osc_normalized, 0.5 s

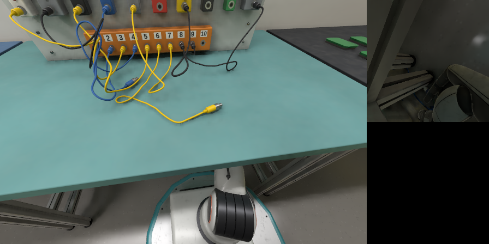R 819 -312 71, 95 -23 -22, -30 -43 -85, 8, tips 21 45 177, 22 88 178, 9 61 106, -14 57 94, -30 56 85. Base. Head -8 49. Camera 19 145 1073, 65 -9 -75, -14 -99 0

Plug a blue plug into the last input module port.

[0.025, -0.002, -0.005, 0.000, 0.000, 0.000, 1.00, 0.002, 0.033, 0.004, 0.002, -0.032, 0.006, 0.000, 0.000, 0.000, 0.000, 0.000, 0.000, 0.000, 0.000, 0.000, 0.000, 0.000, 0.000, 0.000, 0.000]
